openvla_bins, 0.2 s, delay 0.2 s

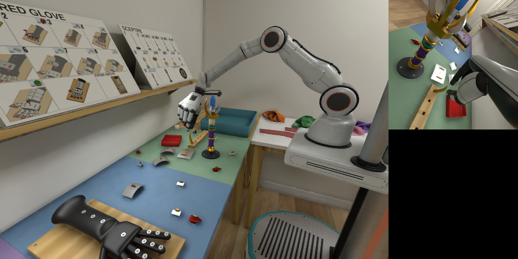R -24 -14 1050, -17 91 38, -45 27 -85, 6, tips 21 47 176, 22 87 178, 9 62 105, -14 57 94, -30 55 84. Base. Camera 1281, 0 -93 -37

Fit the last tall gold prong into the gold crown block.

128 140 132 129 127 127 11 128 128 128 128 128 128 128 128 128 128 128 128 128 128 128 128 128 128
